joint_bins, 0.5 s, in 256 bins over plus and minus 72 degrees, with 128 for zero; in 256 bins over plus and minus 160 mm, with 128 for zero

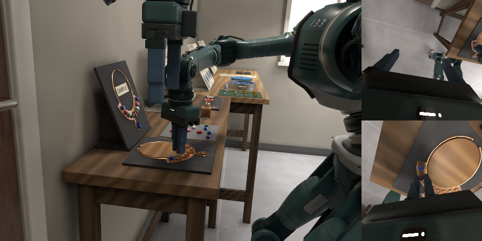R joints 82 -5 -94 71 84 -84 31, 441 103 45, -1 -1 -100, 72 -69 0, 13. L joints -21 116 27 95 115 -91 17, 412 435 263, 0 0 -100, 0 -100 0, 110. Torso joints 355. Base. Camera 309 927 349, 15 -95 -26, -99 -17 4

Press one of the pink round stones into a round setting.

125 128 127 127 126 130 128 17 128 128 128 128 128 128 128 255 128 128 128 128
